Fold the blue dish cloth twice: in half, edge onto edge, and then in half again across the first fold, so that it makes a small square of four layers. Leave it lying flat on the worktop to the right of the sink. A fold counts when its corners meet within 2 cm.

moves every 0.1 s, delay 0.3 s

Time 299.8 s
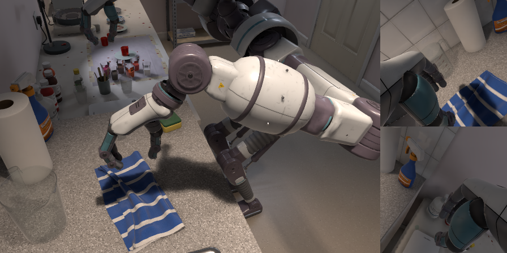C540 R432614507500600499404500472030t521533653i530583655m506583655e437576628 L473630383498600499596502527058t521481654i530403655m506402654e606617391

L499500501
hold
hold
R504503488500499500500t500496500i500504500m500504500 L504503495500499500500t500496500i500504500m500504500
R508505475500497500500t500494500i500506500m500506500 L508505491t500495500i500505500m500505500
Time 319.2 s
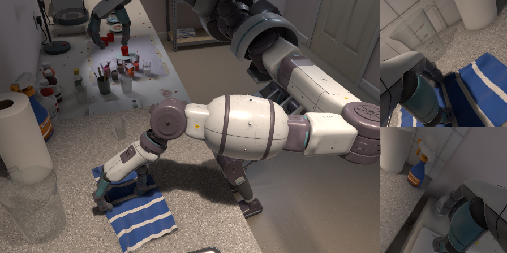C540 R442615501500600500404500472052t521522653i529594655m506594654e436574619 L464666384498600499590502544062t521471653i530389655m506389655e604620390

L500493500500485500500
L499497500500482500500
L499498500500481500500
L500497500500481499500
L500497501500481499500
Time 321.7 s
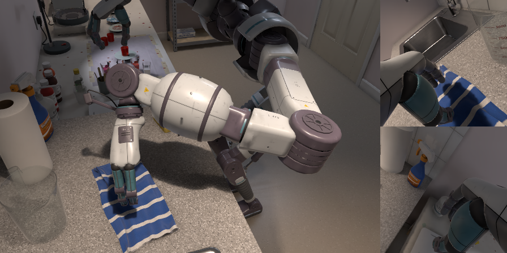C540 R442615501500600500404500472052t521522653i529594655m506594654e436574619 L465657386500600497487503599062t522471653i530389655m506389655e572623386

L501499501501491500500e494477503
L501500502500488500500e490474504
L501499501500487499500e490474504
L501499501500487499500e491476504
R500500500 L501500501500489500500e492480504
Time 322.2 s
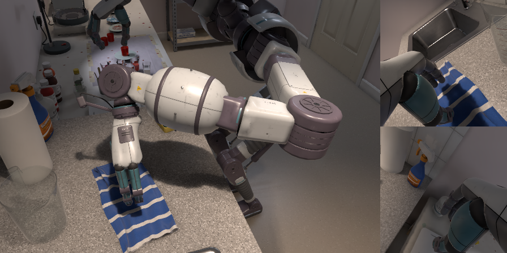C540 R442615501500600500404500472052t521522653i529594655m506594654e436574619 L466657386500600498471502596062t522471653i530389655m506389655e570612387

L502500500500493500500
hold
L500500500
hold
L500501500t500510501m500502500
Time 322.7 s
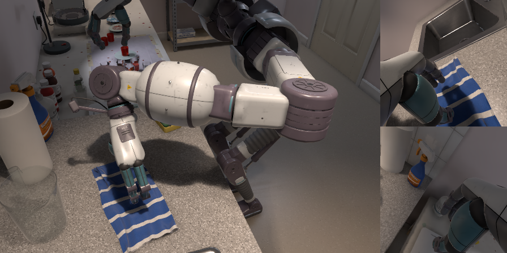C540 R442615501500600500404500472052t521522653i529594655m506594654e436574619 L467656386501600498454502589062t522471653i530389655m506389655e566602389

L500504498t500510501i500504500m500505500
L499507497t500509500i500507500m500508500
L499511498i500510500m500510500
L500513499i500511500m500505500e500510498
L501513500i500504500m500505500e499513498
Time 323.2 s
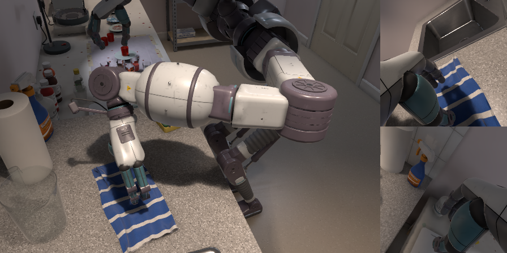C540 R442615501500600500404500472052t521522653i529594655m506594654e436574619 L467657386501600498454502589068t522479654i530390655m506392655e566602389

L500513500i500504500m500504500e500511498
L500511500t500498500i500501500m500502500e499508499
L500510500t500493499i500505499m500503499e500507499
L500508500t500501500i500501500
L500507500t500502500m500501500
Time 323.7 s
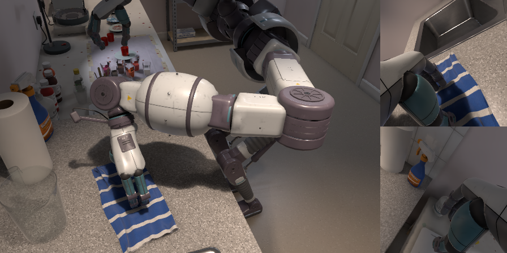C540 R442615501500600500404500472052t521522653i529594655m506594654e436574619 L466664385501600498454502589060t521481653i530401655m506401655e565607388

L500506500i500499500
L500507500t500504501
Lt500505501
Lt500506501
hold
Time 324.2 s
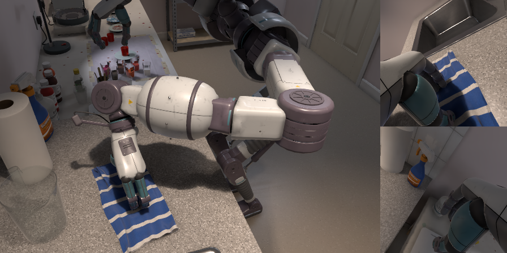C540 R442615501500600500404500472052t521522653i529594655m506594654e436574619 L466666385500600498454502589055t522478653i530403655m506403655e565609388

Lt500507501m499500500
Lt500505501
Lt500498500i500503500m500504500
L500506500499500498500t500496500i500505500m500505500
Lt500496500m500505500
Lt500496500i500505500m500505500
Lt500496500i500504500m500505500
L501506499498500499500t500496500i500504500m500505500
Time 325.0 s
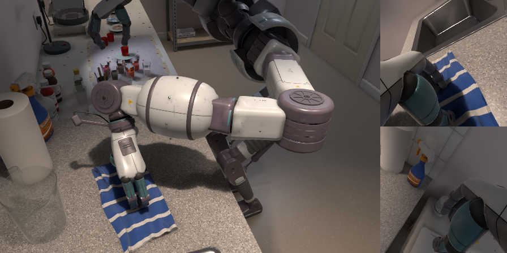C540 R442615501500600500404500472052t521522653i529594655m506594654e436574619 L466666386501600499454501589051t521478653i530406654m506406655e565609388

Lt500495500i500504500m500505500
Li500504500m500505500
Lt500494500i500504500m500505500
Li500504500m500505500
L501506498t500499500i500504500m500505500
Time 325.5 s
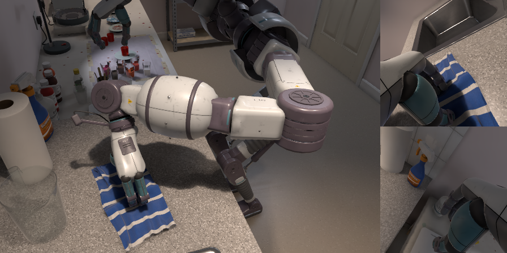C540 R442615501500600500404500472052t521522653i529594655m506594654e436574619 L466666386500600498454502589043t521476653i530412654m506414655e565609388

Li500504500m500505500
Li500504500m500505500
Li500504500m500505500
Li500504500m500505500
Li500504500m500506500
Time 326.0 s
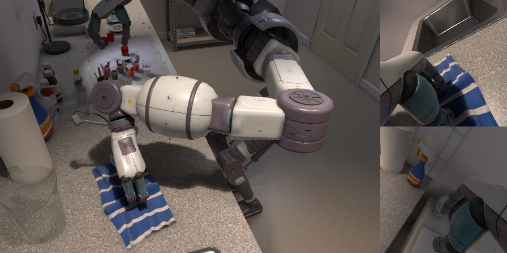C540 R442615501500600500404500472052t521522653i529594655m506594654e436574619 L466666386500600498454502589035t521476653i530418654m506421655e565609388

Li500504500m500506500
Li500504500m500506500
Li500504500m500506500
Li500504500m500506500
Li500505500m500506500
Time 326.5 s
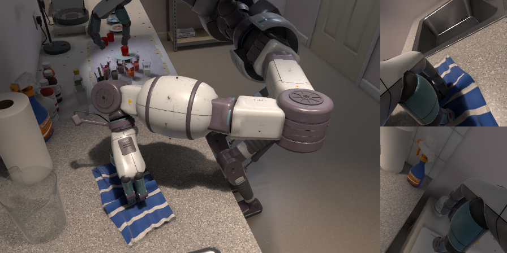C540 R442615501500600500404500472052t521522653i529594655m506594654e436574619 L466666386501600498454502589028t521476653i529424654m506429655e565609388

L500505499i500505500m500506499
Li500505500
Li500505500
Li500505500m500501500
L501505499i500505500
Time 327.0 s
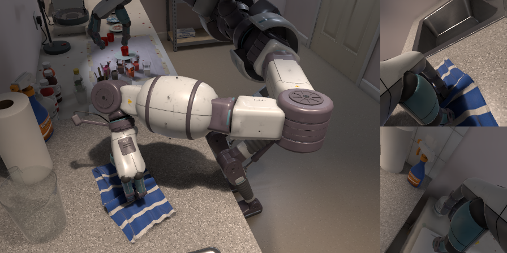C540 R442615501500600500404500472052t521522653i529594655m506594654e436574619 L466666386501600498454502589020t521476653i529431655m506438655e565609388

Lt501492499i500503499
Lt502479497i500509496m501505498
Lt503466492i499517492m501509496
Lt504463489i499517491m501510494
Li500515492
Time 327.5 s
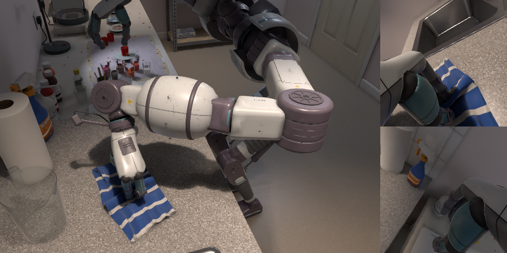C540 R442615501500600500404500472052t521522653i529594655m506594654e436574619 L466666386501600498454502589014t521473653i529439654m506439654e565609388

Lt503469489
Lt503470490i499519491
hold
L500503499t503470489
L499497500t503469489
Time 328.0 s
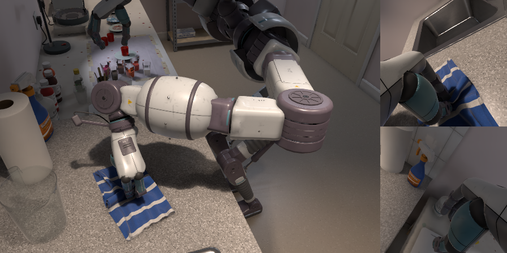C540 R442615501500600500404500472052t521522653i529594655m506594654e436574619 L466666386501600498454503589000t522461652i528442653m506443652e565609388

L498490502e498494501
L496479506500500500500e497482503
L495470511e494471506
L491463518e489463509
L488462524e484462511
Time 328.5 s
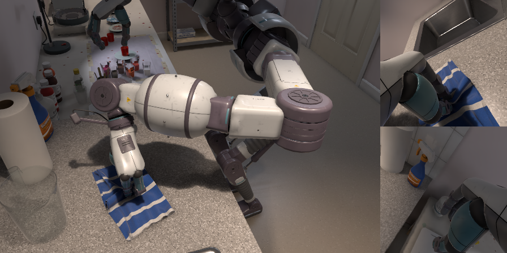C540 R442615500500600500404500472052t521522653i529594655m506594654e436574619 L466664386501600497454503589000t522460652i530442653m506444652e565608388

L488471521501500500500e485470510
L493487511e492486505
Le497496502
L500501499
hold
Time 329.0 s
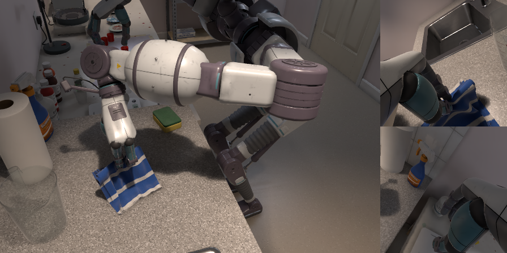C540 R442615501500600500404500472052t521522653i529594655m506594654e436574619 L461647395501600498454502589000t522460652i530442653m506444652e559591392

hold
hold
hold
L496492507503500502500
L492483515507500504500
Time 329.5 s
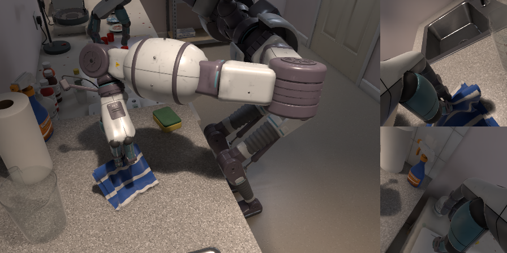C540 R442615501500600500404500472052t521522653i529594655m506594654e436574619 L461647395501600498454502589000t522460652i530442653m506444652e558590393

L488474524511500506500e496498501
L487471528513500507500e495502500
L487471528514500507500e495502500
L488474524513500506500e494503500
L490480519510501504500e493504500
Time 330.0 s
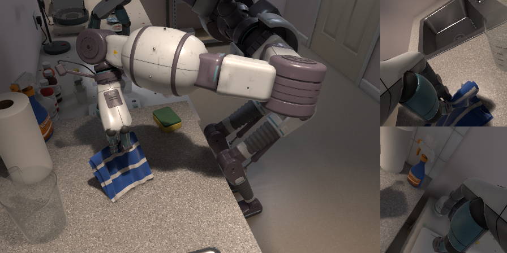C540 R442615501500600500404500472052t521522653i529594655m506594654e436574619 L457639403495599509454489588000t522460652i530442653m506444652e558589393

L492486514507500503500
L496492508505500502500
hold
hold
hold
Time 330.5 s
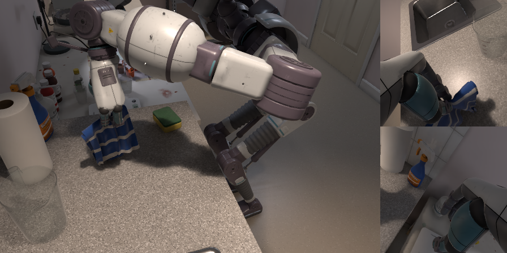C540 R442615501500600500404500472052t521522653i529594655m506594654e436574619 L451629414486596526456471585000t522460652i530442653m506444652e554591393

hold
hold
hold
hold
hold
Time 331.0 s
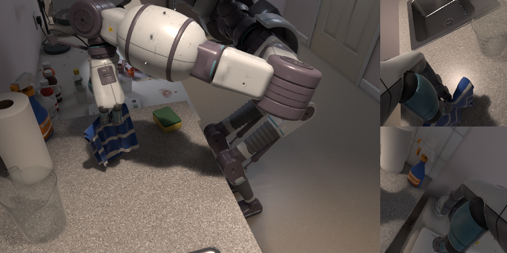C540 R442615501500600500404500472052t521522653i529594655m506594654e436574619 L451628415486595527457469585000t522460652i530442653m506444652e555590393

hold
hold
hold
hold
hold
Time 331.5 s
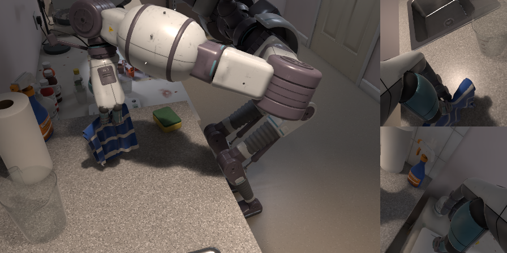C540 R442615501500600500404500472052t521522653i529594655m506594654e436574619 L451628414486595527457469585000t522460652i530442653m506444652e555590393

hold
hold
hold
hold
hold
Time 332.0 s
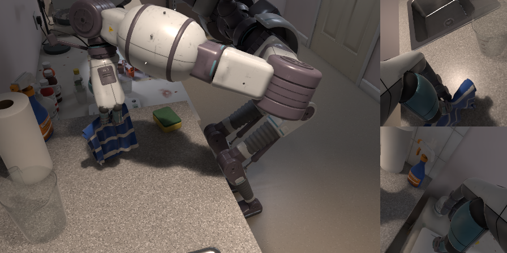C540 R442615501500600500404500472052t521522653i529594655m506594654e436574619 L451628414486595527457469585000t522460652i530442653m506444652e555590393

hold
hold
hold
hold
hold
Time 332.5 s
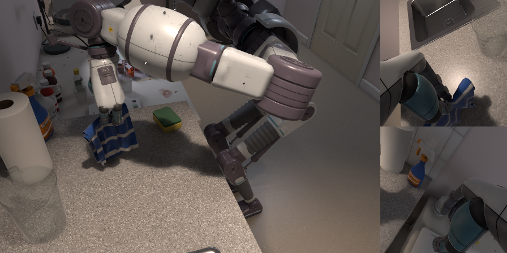C540 R442615501500600500404500472052t521522653i529594655m506594654e436574619 L451628414486595527457469585000t522460652i530442653m506444652e555590393

hold
hold
hold
hold
hold
hold
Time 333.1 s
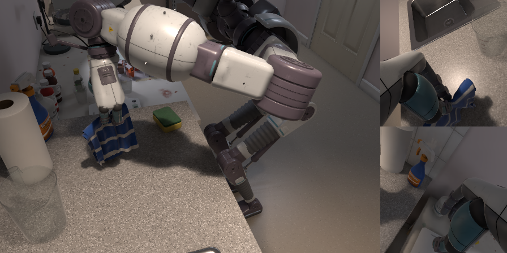C540 R442615501500600500404500472052t521522653i529594655m506594654e436574619 L451628414486595527457469585000t522460652i530442653m506444652e555590393

L503508493
L507516485499500500500
L513521474498500499500
L517521467496500498500
L519520463494500497500
